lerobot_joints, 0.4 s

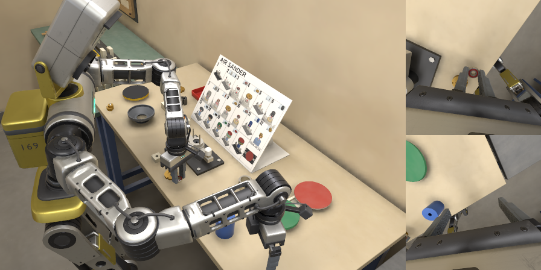R joints 85 63 -76 73 85 -98 9, 487 -452 161, 0 0 -100, 0 -100 0, 110. L joints 84 4 -98 98 82 -83 40, 342 -63 57, 1 0 -100, -82 -58 0, 24. Torso joints 436. Base. Camera 220 -947 934, 18 77 -62, 97 -22 0
{"right_j1.pos": 84.9, "right_j2.pos": 62.9, "right_j3.pos": -76.2, "right_j4.pos": 72.9, "right_j5.pos": 85.0, "right_j6.pos": -98.3, "right_j7.pos": 9.4, "right_grip.pos": 100, "left_j1.pos": 83.5, "left_j2.pos": 4.2, "left_j3.pos": -97.5, "left_j4.pos": 98.3, "left_j5.pos": 82.1, "left_j6.pos": -82.8, "left_j7.pos": 40.3, "left_grip.pos": 21, "t1.pos": 435.7, "forward.pos": 0.0, "left.pos": 0.0, "turn_left.pos": 0.0}

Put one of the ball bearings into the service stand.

{"right_j1.pos": 84.8, "right_j2.pos": 62.9, "right_j3.pos": -76.2, "right_j4.pos": 72.9, "right_j5.pos": 85.0, "right_j6.pos": -98.2, "right_j7.pos": 9.5, "right_grip.pos": 100, "left_j1.pos": 89.6, "left_j2.pos": 17.5, "left_j3.pos": -92.8, "left_j4.pos": 102.8, "left_j5.pos": 88.9, "left_j6.pos": -87.2, "left_j7.pos": 30.6, "left_grip.pos": 12, "t1.pos": 436.8, "forward.pos": -0.2, "left.pos": 0.0, "turn_left.pos": 0.0}
